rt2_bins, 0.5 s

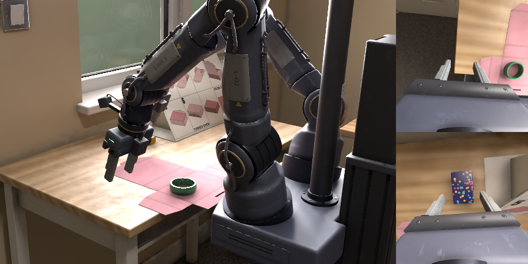R 651 -119 75, 42 0 -91, 0 -100 0, 86. L 345 307 125, 34 0 -94, 0 -100 0, 55. Base. Camera -459 1104 609, 56 -77 -32, -80 -60 3

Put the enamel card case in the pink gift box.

0 143 126 94 129 128 128 45 128 128 128 128 128 128 128 128 128 128
